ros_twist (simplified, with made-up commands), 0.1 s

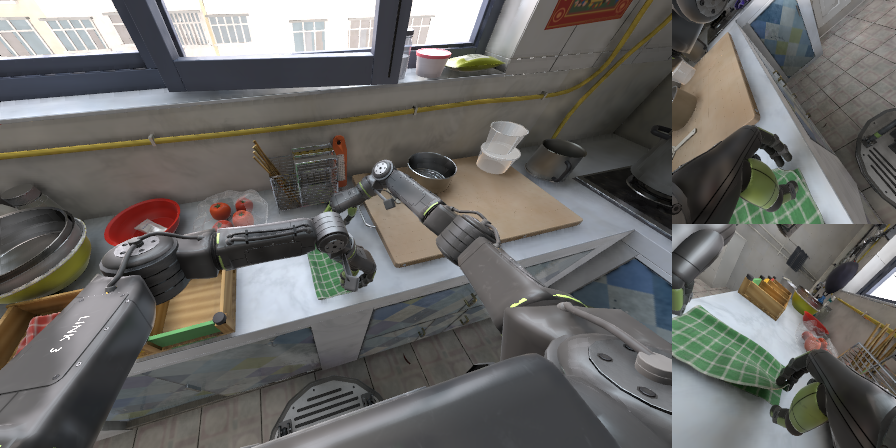R 574 -152 48, 0 24 -97, 4 97 24, 27, tips 14 26 124, 24 68 125, 6 68 125, -10 40 66, -21 39 59. L 362 -138 48, 0 24 -97, -4 97 24, 27, tips 15 -26 124, 24 -68 125, 7 -68 125, -10 -41 66, -22 -39 60. Base. Head -15 48. Camera 100 -22 600, 64 -17 -74, -26 -97 0

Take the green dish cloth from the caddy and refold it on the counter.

right_twist: {linear: {x: -0.001, y: 0.001, z: 0.073}, angular: {x: 0.00, y: 0.00, z: 0.00}}
right_gripper: {position: 0.029}
right_thumb: {thumb_x: 0.000, thumb_y: 0.000, thumb_z: 0.000}
right_index: {index_x: 0.000, index_y: 0.000, index_z: 0.000}
right_middle: {middle_x: 0.000, middle_y: 0.000, middle_z: 0.000}
right_ring: {ring_x: 0.000, ring_y: 0.000, ring_z: 0.000}
right_little: {little_x: 0.000, little_y: 0.000, little_z: 0.000}
left_twist: {linear: {x: 0.005, y: 0.005, z: 0.071}, angular: {x: 0.00, y: 0.00, z: 0.00}}
left_gripper: {position: 0.029}
left_thumb: {thumb_x: 0.000, thumb_y: 0.000, thumb_z: 0.000}
left_index: {index_x: 0.000, index_y: 0.000, index_z: 0.000}
left_middle: {middle_x: 0.000, middle_y: 0.000, middle_z: 0.000}
left_ring: {ring_x: 0.000, ring_y: 0.000, ring_z: 0.000}
left_little: {little_x: 0.000, little_y: 0.000, little_z: 0.000}
cmd_vel: {linear: {x: 0.000, y: 0.000}, angular: {z: 0.00}}
head: {pan: 0.00, tilt: 0.00}
